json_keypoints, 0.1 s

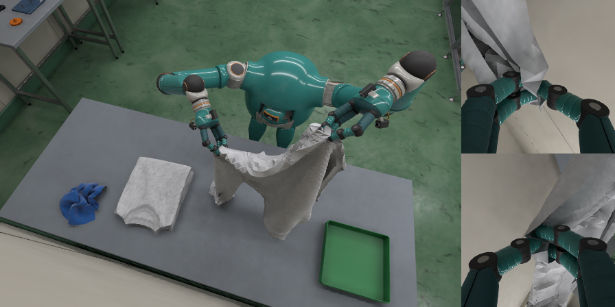R 578 -153 464, 69 57 -44, -70 40 -59, 0, tips 0 -4 142, 12 5 144, -12 8 144. L 589 135 714, 71 -58 -39, 68 43 59, 0, tips 0 6 142, 12 -10 145, -12 -8 145. Base. Camera 961 -3 1218, -45 -13 -88, -28 96 1
{"right": {"points": [494.4, -221.3, 517.2, 584.6, -157.0, 470.0, 570.5, -149.0, 458.2], "thumb": [0.0, -4.4, 141.8], "index": [11.5, 5.5, 143.6], "middle": [-11.5, 8.4, 144.5]}, "left": {"points": [503.3, 204.9, 761.4, 595.4, 139.3, 720.0, 581.8, 130.7, 708.2], "thumb": [0.0, 6.1, 141.9], "index": [11.5, -9.5, 145.2], "middle": [-11.5, -8.5, 144.7]}, "base": [0.0, 0.0, 0.000]}

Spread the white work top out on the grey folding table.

{"right": {"points": [493.7, -225.0, 548.4, 588.8, -166.7, 503.1, 576.0, -159.9, 489.3], "thumb": [0.0, 12.4, 131.7], "index": [11.5, -7.3, 136.7], "middle": [-11.5, -7.1, 137.2]}, "left": {"points": [501.4, 217.6, 755.0, 597.6, 157.3, 715.1, 585.2, 149.9, 701.2], "thumb": [0.0, -11.6, 132.0], "index": [11.5, 9.5, 137.2], "middle": [-11.5, 6.8, 136.7]}}
